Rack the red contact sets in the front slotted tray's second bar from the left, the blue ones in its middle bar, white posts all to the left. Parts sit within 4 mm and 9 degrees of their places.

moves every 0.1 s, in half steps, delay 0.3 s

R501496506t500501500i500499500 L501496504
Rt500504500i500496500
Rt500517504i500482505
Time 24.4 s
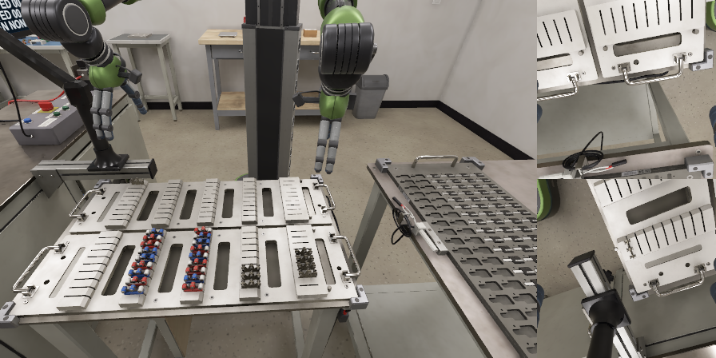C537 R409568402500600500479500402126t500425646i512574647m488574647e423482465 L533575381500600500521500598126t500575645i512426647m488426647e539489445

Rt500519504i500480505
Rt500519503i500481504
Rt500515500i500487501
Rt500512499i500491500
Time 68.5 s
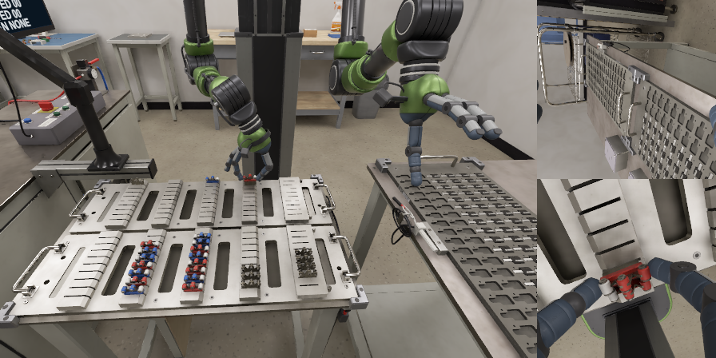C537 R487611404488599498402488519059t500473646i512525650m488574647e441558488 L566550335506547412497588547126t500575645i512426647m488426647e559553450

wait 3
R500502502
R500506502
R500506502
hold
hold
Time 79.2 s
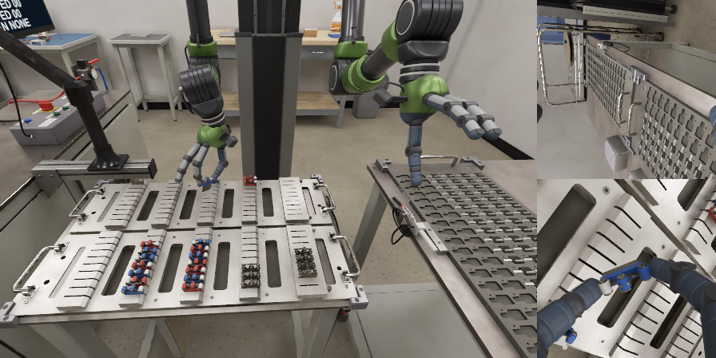C537 R458602389477588460434455440059t500473645i512525650m488574647e445558484 L566550335506547412497588547126t500575645i512426647m488426647e559553450

R499508539519584470500
R499518531517570473500
R499526522513550480500
R498530516507534487500
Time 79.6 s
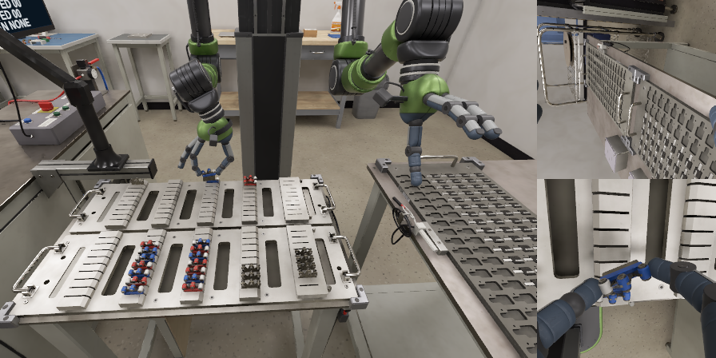C537 R458602400480597489402479494059t500473645i512525650m488574647e445558490 L566550335506547412497588547126t500575645i512426647m488426647e559553450

R500526510503518495500
R501520506
hold
hold
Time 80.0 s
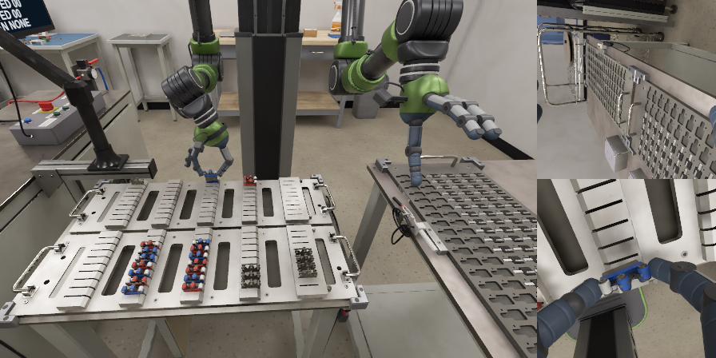C537 R458607403488599499402488517059t500473645i512525650m488574647e446557492 L566550335506547412497588547126t500575645i512426647m488426647e559553450

hold
hold
hold
hold
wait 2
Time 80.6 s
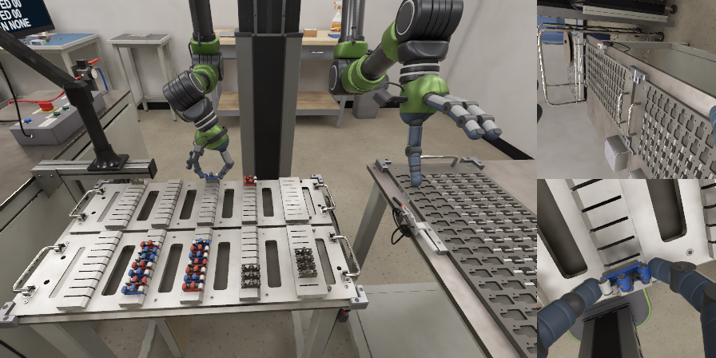C537 R458608403488599499402488518059t500473645i512525650m488574647e446557493 L566550335506547412497588547126t500575645i512426647m488426647e559553450

hold
R500510500
R500518500500502500500
R500518500
hold
R500502502
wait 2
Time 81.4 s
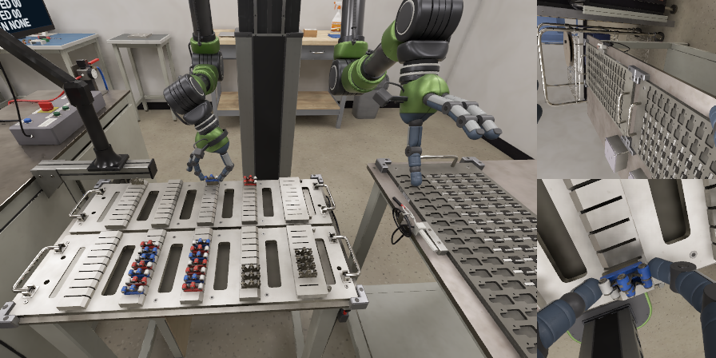C537 R458611403487599500403488519059t500473645i512525650m488574647e446557493 L566550335506547412497588547126t500575645i512426647m488426647e559553450

hold
hold
R500504502
R500506502
R500506502
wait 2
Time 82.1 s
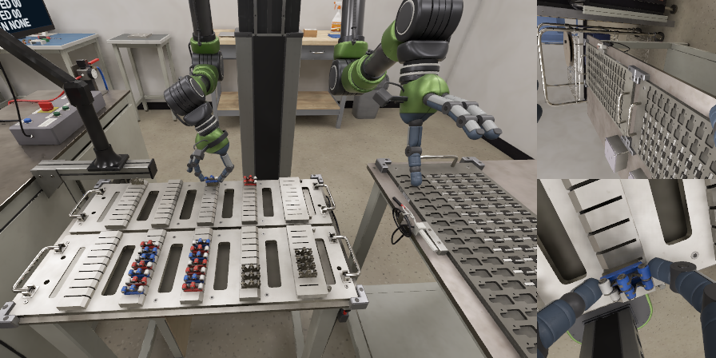C537 R458612403487599500403488519059t500473645i512525650m488574647e446557493 L566550335506547412497588547126t500575645i512426647m488426647e559553450

hold
R500504502500500502500
R500510502499500504500
R500514502499500506500
R501514502498500508500
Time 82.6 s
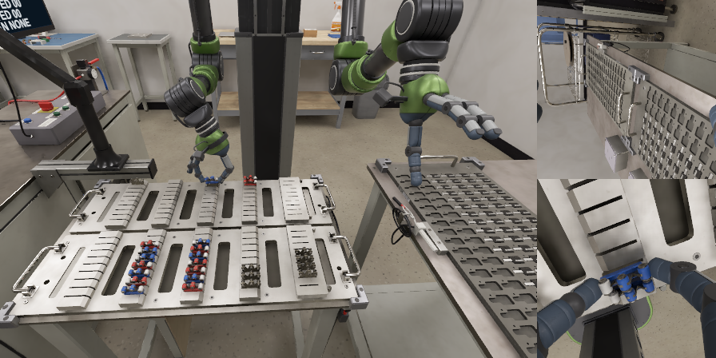C537 R458612403487599500403488519059t500473645i512525650m488574647e446557493 L566550335506547412497588547126t500575645i512426647m488426647e559553450

R501510502
R500506502
hold
hold
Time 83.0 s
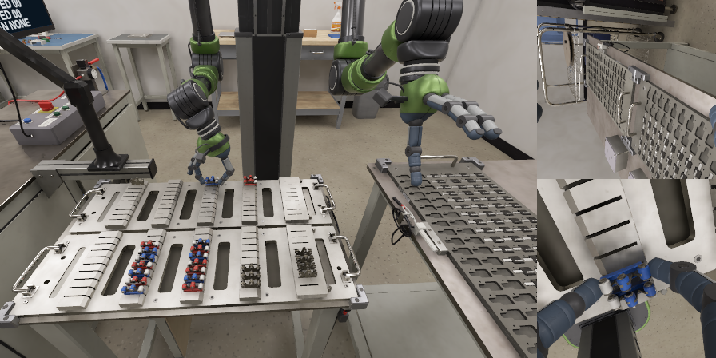C537 R458615403484599499403484519059t500473645i512525650m488574647e445557493 L566550335506547412497588547126t500575645i512426647m488426647e559553450

hold
Rt500494500i500506500
Rt500492500
Rt500492500i500506500
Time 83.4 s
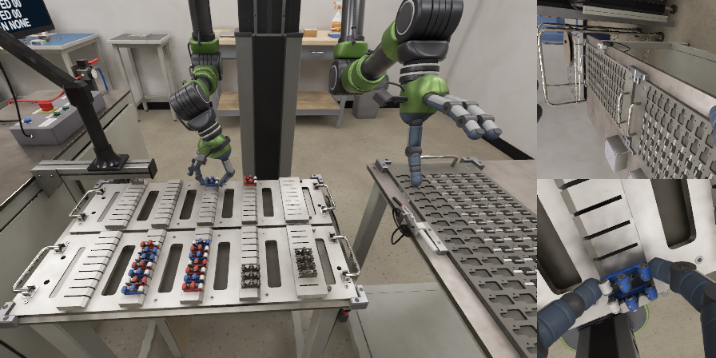C537 R458615403483599499403484519059t500473645i512525650m488574647e445557493 L566550335506547412497588547126t500575645i512426647m488426647e559553450

Rt500497500i500503499
Rt500500501i500503499
Ri500503499
Ri500502499
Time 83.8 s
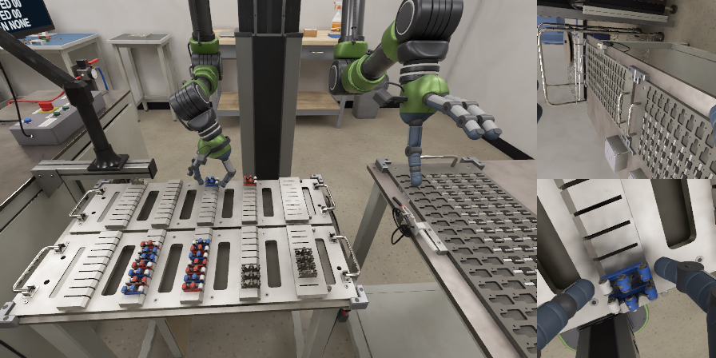C537 R458615403483599499403484519070t500465645i512531650m488574647e445557493 L566550335506547412497588547126t500575645i512426647m488426647e559553450

Ri500501499
Ri500500499
hold
Ri500499499
Ri500499499
Ri500499499
Ri500499499
R500494502
R500486502
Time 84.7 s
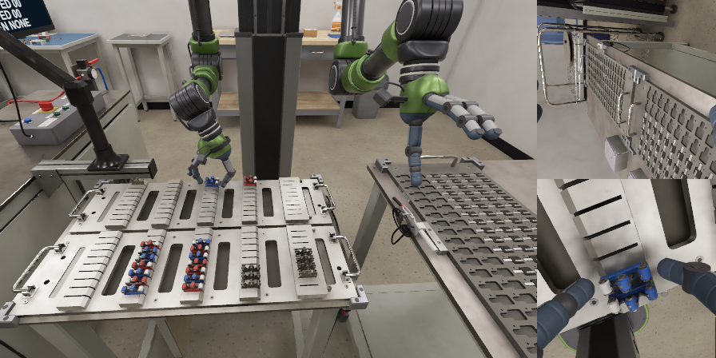C537 R458615403483599499403484519069t500466646i512531647m488574647e445557493 L566550335506547412497588547126t500575645i512426647m488426647e559553450

R500472502
R500460500
R496456491
R491460479
R480472456
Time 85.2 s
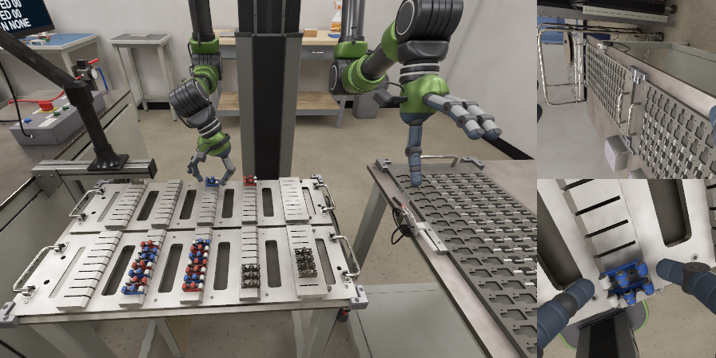C537 R458612403483599499403484519069t500466646i512531647m488574647e445557493 L566550335506547412497588547126t500575645i512426647m488426647e559553450

R470484433
R461492411502500499500
R454498397
R450498390
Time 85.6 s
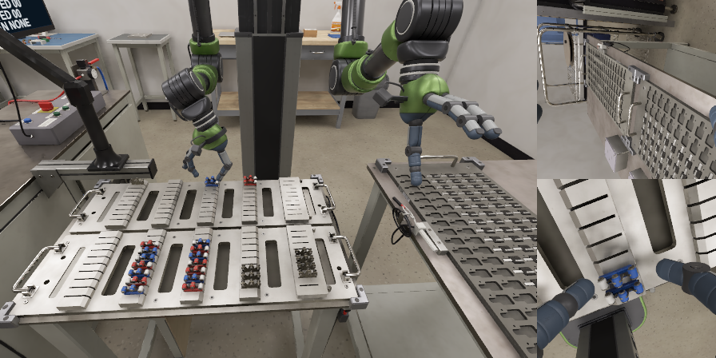C537 R455606396483599499403484519069t500466646i512531647m488574647e446558486 L566550335506547412497588547126t500575645i512426647m488426647e559553450

R449498387498498500500
R450496388498498500500
R450496388
R450498390
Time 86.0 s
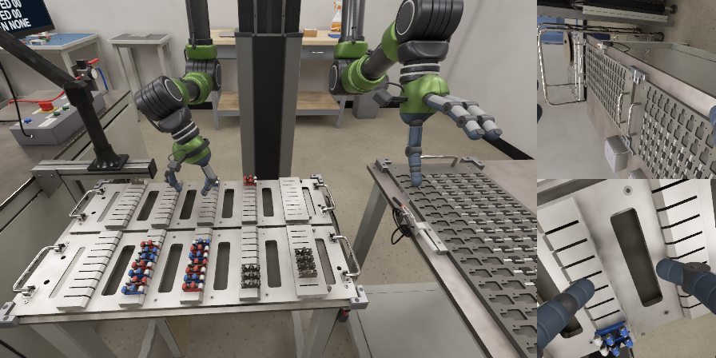C537 R448606380484599500403484519069t500466646i512531647m488574647e446559472 L566550335506547412497588547126t500575645i512426647m488426647e559553450

R451498394499500498500
R458500406
R465502422
R476510445500498500500
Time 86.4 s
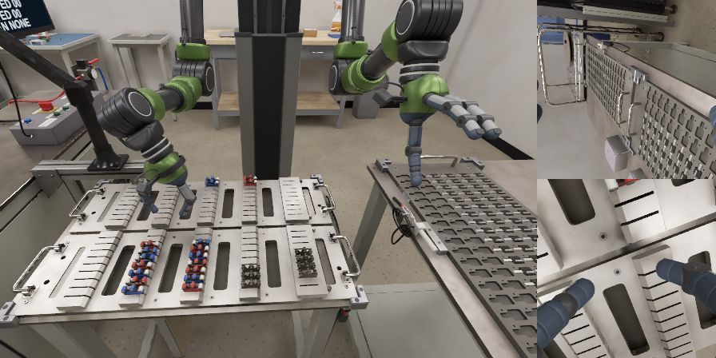C537 R438606358485599500403485518069t500466646i512531647m488574647e442555447 L566550335506547412497588547126t500575645i512426647m488426647e559553450

R484522465
R493534484
R497540495
R500534500
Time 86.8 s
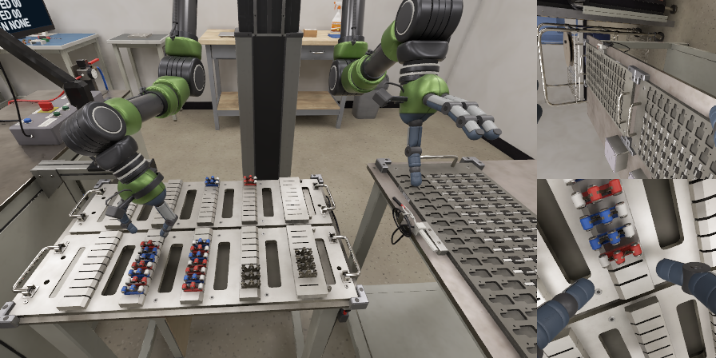C537 R433608347486599500402486517069t500466646i512531647m488574647e439550435 L566550335506547412497588547126t500575645i512426647m488426647e559553450

R500524502
R500512502
hold
hold
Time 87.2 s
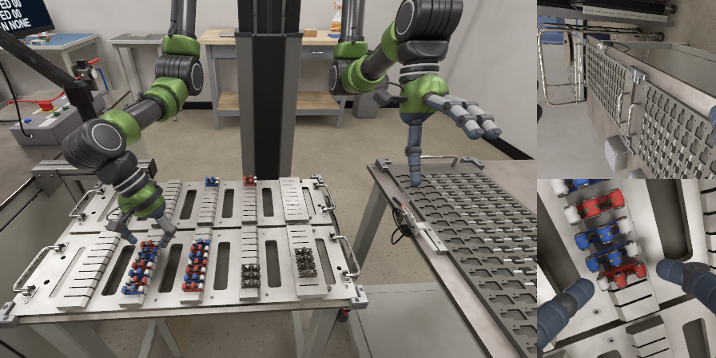C537 R433614346486599500402486517069t500466646i512531647m488574647e439549434 L566550335506547412497588547126t500575645i512426647m488426647e559553450

hold
Rt500507500i500495501
Ri500497501
Ri500497501
Ri500497501
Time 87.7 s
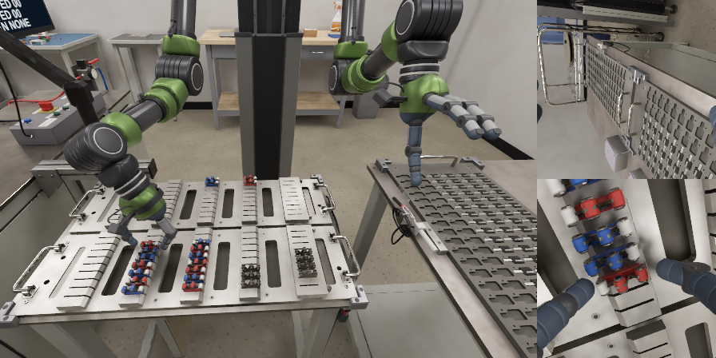C537 R433615346486599500402486517069t500466646i512531647m488574647e439549434 L566550335506547412497588547126t500575645i512426647m488426647e559553450

Ri500497501
Ri500497501
Rt500500499i500497501
Ri500497501
Ri500496501
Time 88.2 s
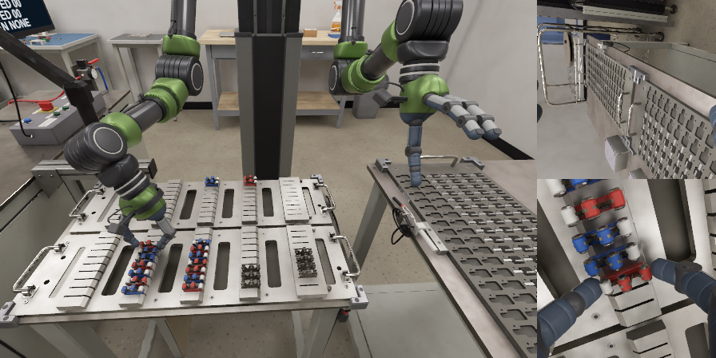C537 R433615346486599500402486517061t500473646i512527649m488574647e439549434 L566550335506547412497588547126t500575645i512426647m488426647e559553450

Rt500501499i500495500
Rt500502500
Rt500503500
hold
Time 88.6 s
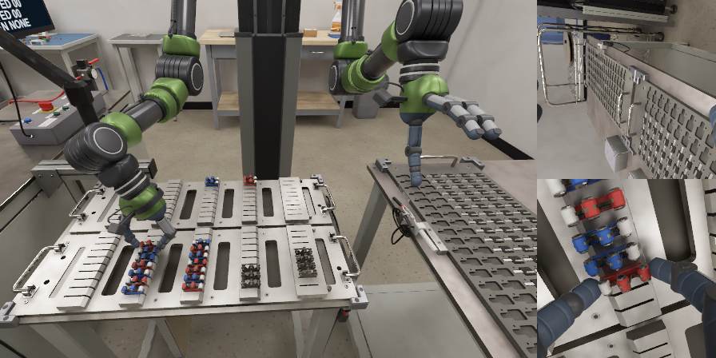C537 R433615346486599500402486517060t500472645i512524650m488574647e439549434 L566550335506547412497588547126t500575645i512426647m488426647e559553450

hold
R501492502
R501482502
R501464502
R501448502
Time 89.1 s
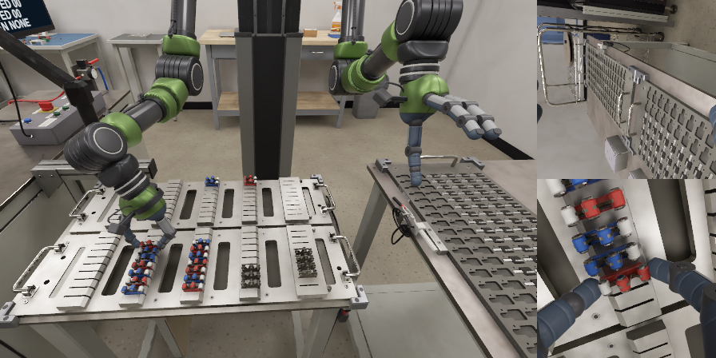C537 R433615346486599500402486517060t500472645i512524650m488574647e439549434 L566550335506547412497588547126t500575645i512426647m488426647e559553450

R508444510
R520448521
R539466542
R560480561
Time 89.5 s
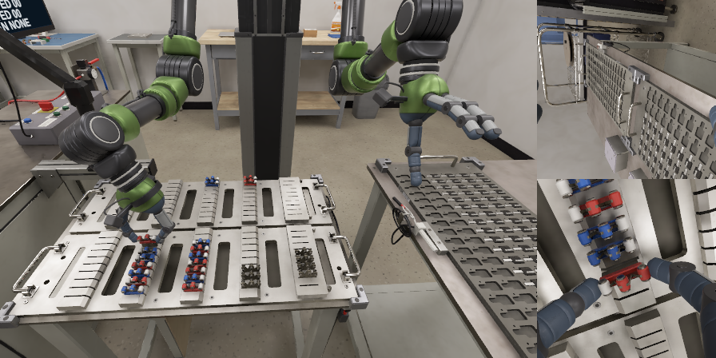C537 R433608346486599499402486517060t500472645i512524650m488574647e439550435 L566550335506547412497588547126t500575645i512426647m488426647e559553450

R579492582
R591496595
R597498601500502498500
R599498603
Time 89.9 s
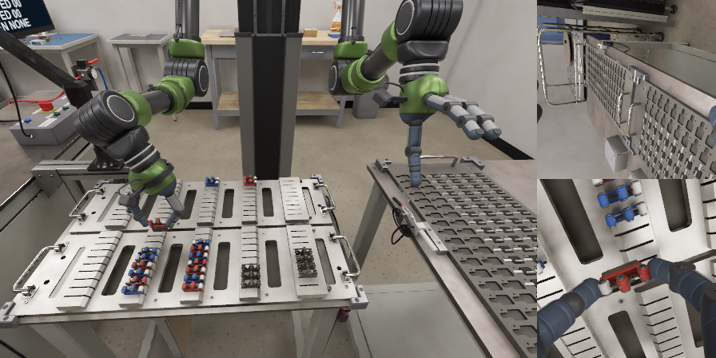C537 R442603355485599499402486517060t500472645i512524650m488574647e443554444 L566550335506547412497588547126t500575645i512426647m488426647e559553450

R599500603
R597500603500500498500
R595500601
R594498598
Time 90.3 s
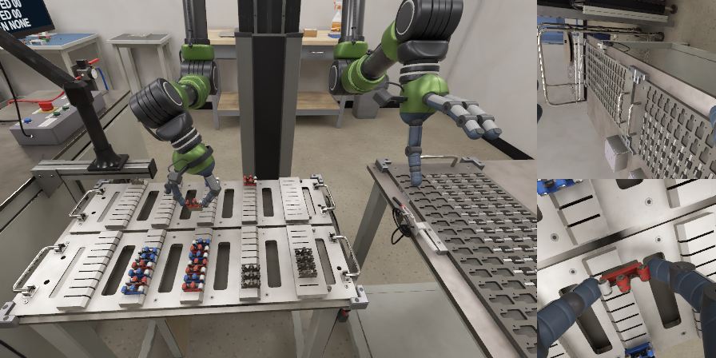C537 R459603372486599499403486518060t500472645i512524650m488574647e447558461 L566550335506547412497588547126t500575645i512426647m488426647e559553450

R588500591
R577502582501500496500
R562508566
R549514553
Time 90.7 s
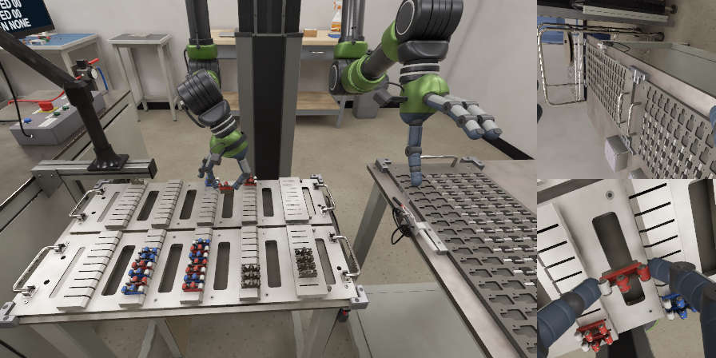C537 R476603389486599499403486518060t500472645i512524650m488574647e446559475 L566550335506547412497588547126t500575645i512426647m488426647e559553450

R534522537
R523526526
R511522515
R504514507
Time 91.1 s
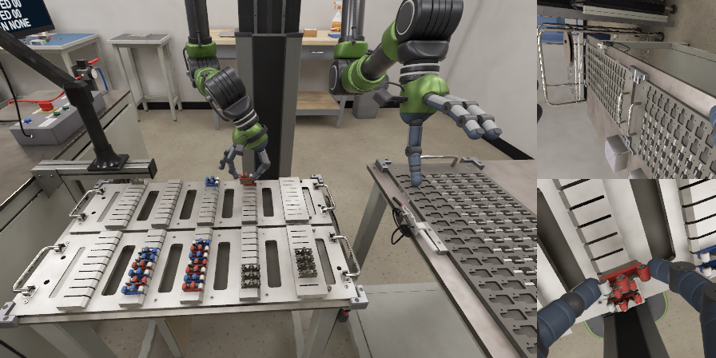C537 R486605399487599500402487518060t500472645i512524650m488574647e444559482 L566550335506547412497588547126t500575645i512426647m488426647e559553450

R501508504
hold
hold
hold
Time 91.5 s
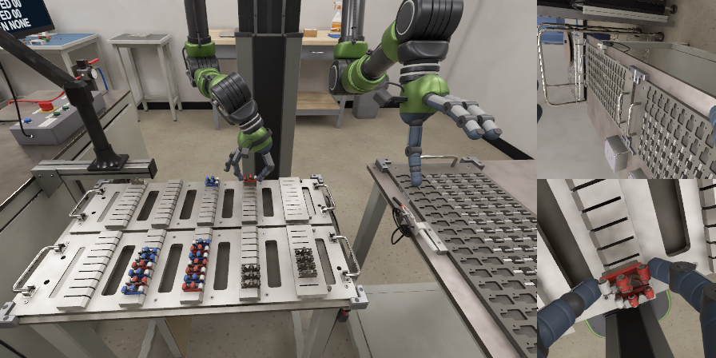C537 R487608400488599500402488518060t500472645i512524650m488574647e443558483 L566550335506547412497588547126t500575645i512426647m488426647e559553450

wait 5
R500508500500502500500
R500516500
R500516500
hold
hold
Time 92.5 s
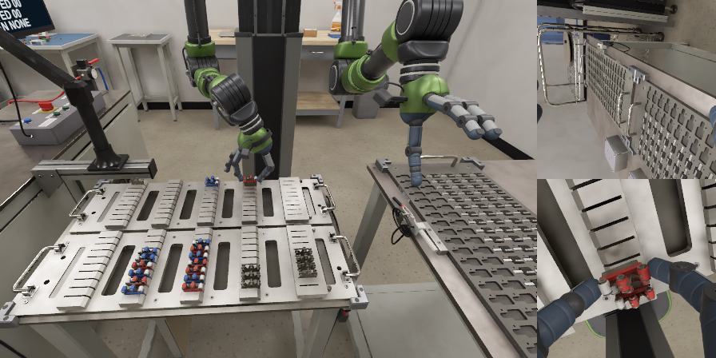C537 R487609400488599500402488518060t500472645i512524650m488574647e443558483 L566550335506547412497588547126t500575645i512426647m488426647e559553450

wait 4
R500504502
R500506502
R500506502
hold
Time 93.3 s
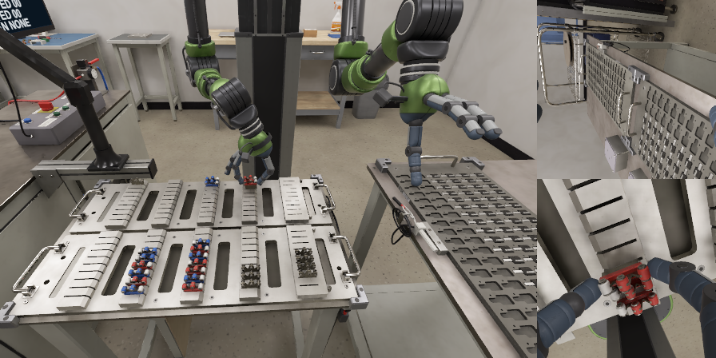C537 R487611400488599500402488518060t500472645i512524650m488574647e443558483 L566550335506547412497588547126t500575645i512426647m488426647e559553450

hold
hold
R500504502500500502500
R500510502499500504500
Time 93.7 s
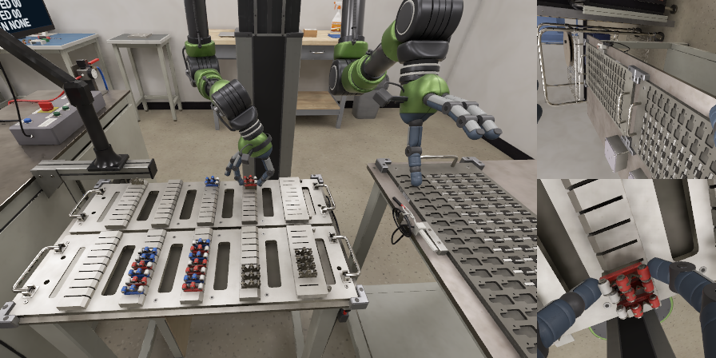C537 R487612400488599500402488518060t500472645i512524650m488574647e443558483 L566550335506547412497588547126t500575645i512426647m488426647e559553450

R500514502499500506500
R500514502499500506500
R498510501
R498506501
hold
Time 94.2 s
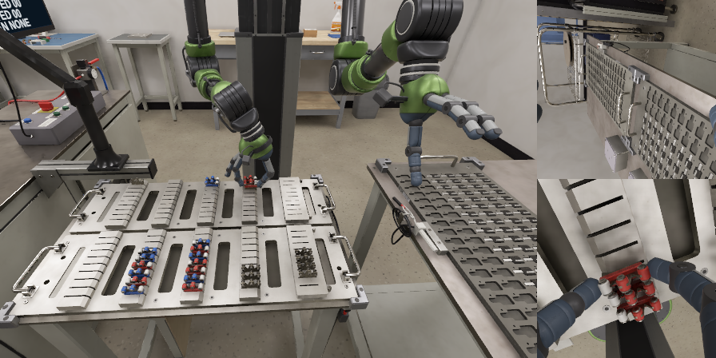C537 R487614400485599500403486518060t500472645i512524650m488574647e443559482 L566550335506547412497588547126t500575645i512426647m488426647e559553450

R500502502
hold
hold
hold
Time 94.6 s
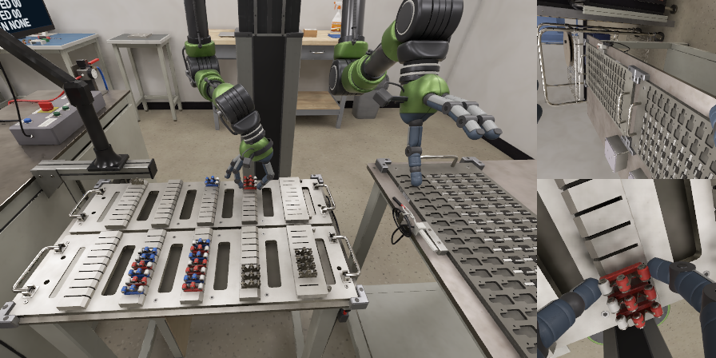C537 R487615400484599499403485518060t500472645i512524650m488574647e443559482 L566550335506547412497588547126t500575645i512426647m488426647e559553450

Rt500492500i500506500
hold
Rt500492500i500506500
Rt500497500i500503499
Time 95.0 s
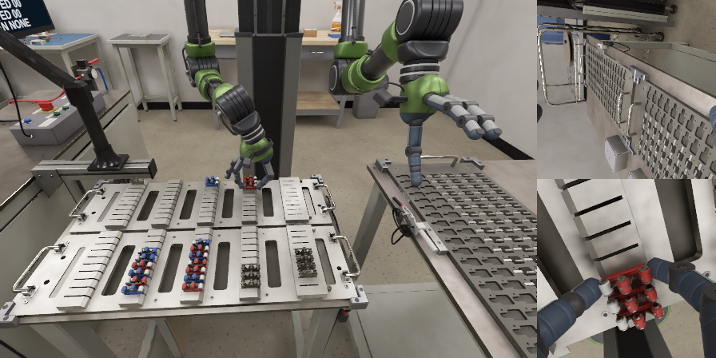C537 R487615400484599499403485518059t500473645i512524650m488574647e443559482 L566550335506547412497588547126t500575645i512426647m488426647e559553450

Rt500499500i500503499
Rt500501500i500503499
Ri500503499
Ri500502499
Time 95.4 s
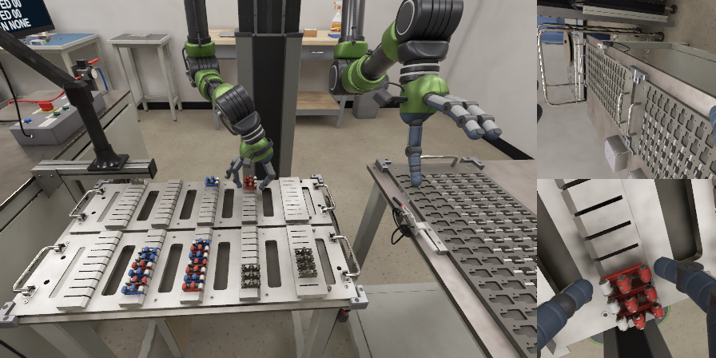C537 R487615400484599499403485518070t500465645i512530650m488574647e443559482 L566550335506547412497588547126t500575645i512426647m488426647e559553450

Rt500501500i500501499
Ri500500499
Ri500499499
Ri500498499
hold
R500498502
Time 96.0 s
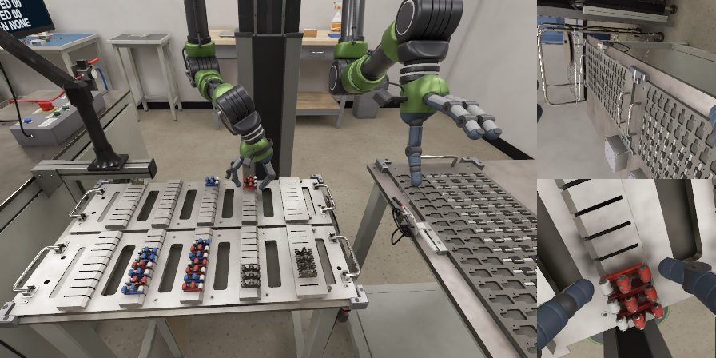C537 R487615400484599499403485519070t500466645i512531647m488574647e443559482 L566550335506547412497588547126t500575645i512426647m488426647e559553450

R500492502
R500482502
R500466502
R500454500500498502500
R497450497499488506500
R494454490495474513500
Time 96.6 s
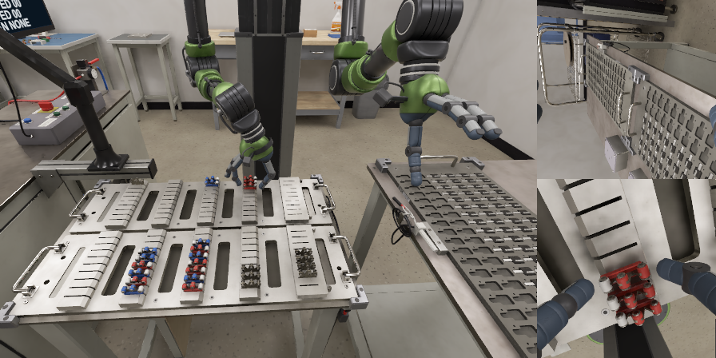C537 R487613400484599499403485518070t500466645i512531647m488574647e443559482 L566550335506547412497588547126t500575645i512426647m488426647e559553450

R489468479490446524500
R483484467487420536500
R476494455486398542500
R471498448487388544500
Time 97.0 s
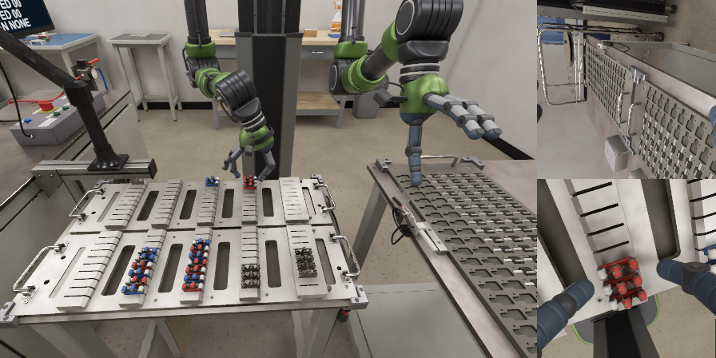C537 R486605398478597494403478505070t500466645i512531647m488574647e444559480 L566550335506547412497588547126t500575645i512426647m488426647e559553450

R468498443490384541500
R469500441493388537500
R467500441495392532500
R467500441497398528500
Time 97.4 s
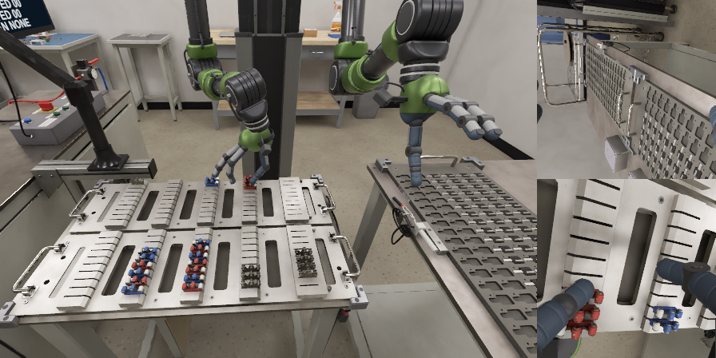C537 R481604389466588468426454451070t500466645i512531647m488574647e447559474 L566550335506547412497588547126t500575645i512426647m488426647e559553450

R467498439498402524500
R466498436499406520500
R466498436502406519500
R468496437502406519500
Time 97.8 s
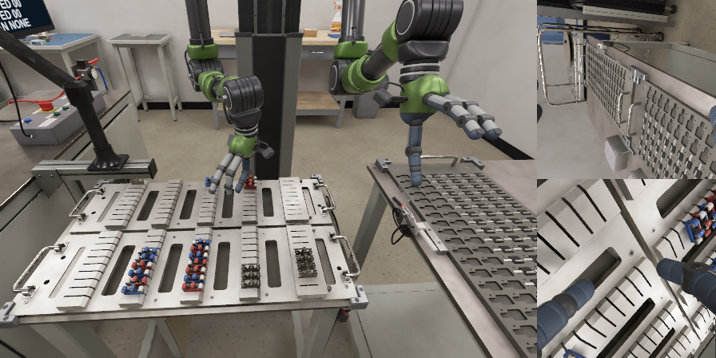C537 R475604378478582448477444421070t500466645i512531647m488574647e448559471 L566550335506547412497588547126t500575645i512426647m488426647e559553450

R470498437505406522500
R470498435509406523500
R470496433515406524500
R471496431521406525500
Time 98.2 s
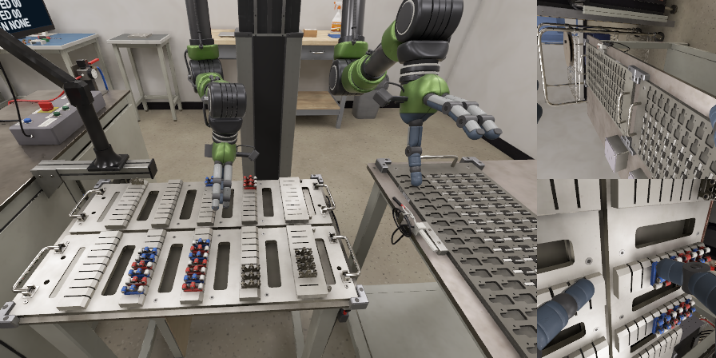C537 R470604366501582443529445422070t500466645i512531647m488574647e449558466 L566550335506547412497588547126t500575645i512426647m488426647e559553450

R473496432530406528500
R474498434539408528500
R481498442545416525500
R485502451546430521500
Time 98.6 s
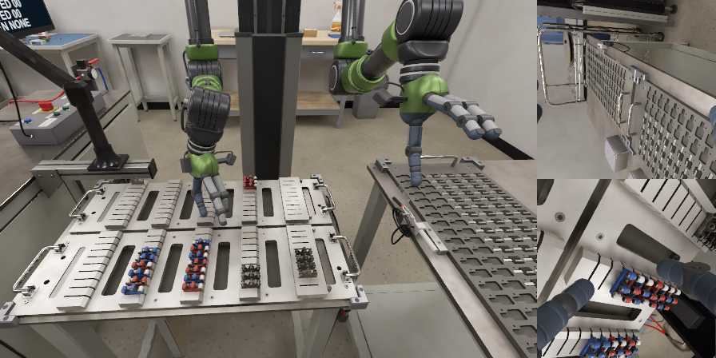C537 R465604354517589458574461446070t500466645i512531647m488574647e451556452 L566550335506547412497588547126t500575645i512426647m488426647e559553450

R490514465539450515500
R493528478530468511500
R496540491517484506500
R499546498508492502500
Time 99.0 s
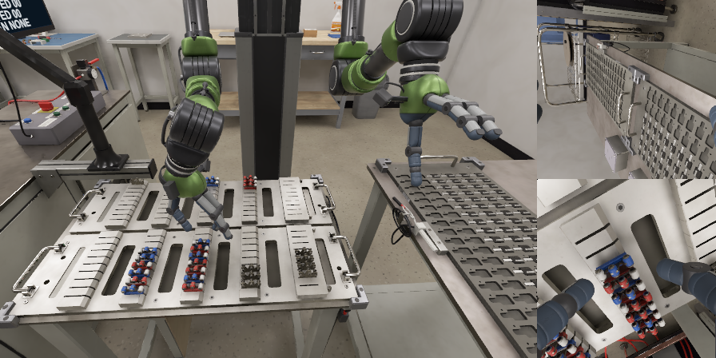C537 R462605346517598492596482477070t500466645i512531647m488574647e454548432 L566550335506547412497588547126t500575645i512426647m488426647e559553450

R500542502502498500500
R500530502
hold
R500506502
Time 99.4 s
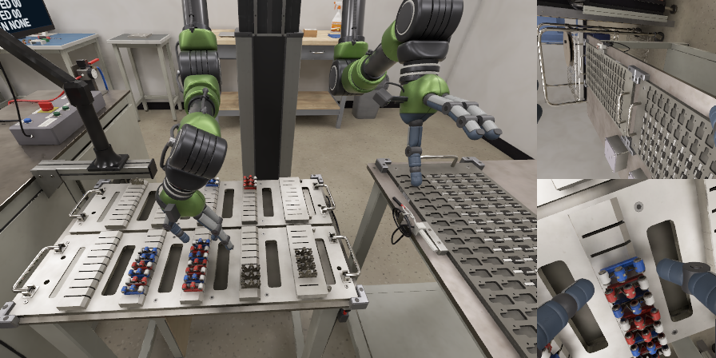C537 R461613344515599501598486483070t500466645i512531647m488574647e455544425 L566550335506547412497588547126t500575645i512426647m488426647e559553450

hold
hold
hold
Rt500507500i500494500
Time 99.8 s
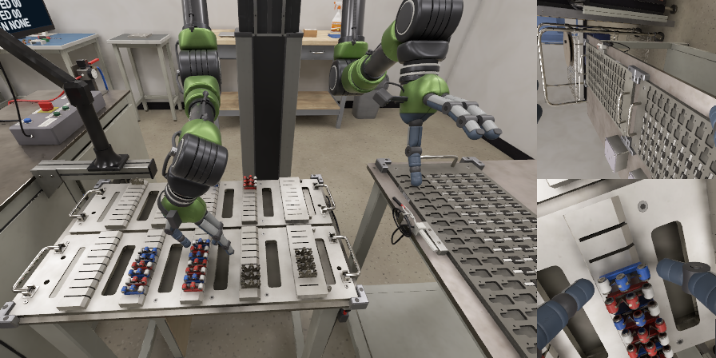C537 R461615344514599501598486483070t500466645i512531647m488574647e455544425 L566550335506547412497588547126t500575645i512426647m488426647e559553450

Ri500497501
Ri500497501
Ri500497501
hold
Ri500496501
